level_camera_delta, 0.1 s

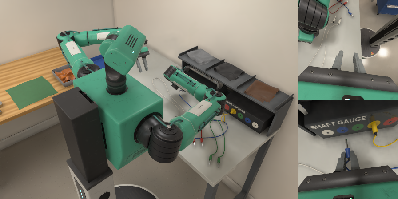R 218 997 1305, 44 82 37, 64 0 -77, 13. L -34 821 1261, 29 81 -52, -86 -1 -50, 29. Base. Camera 1891, 0 64 77, 100 0 0

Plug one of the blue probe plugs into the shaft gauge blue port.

R507504514501502499487 L500500500 B500500500
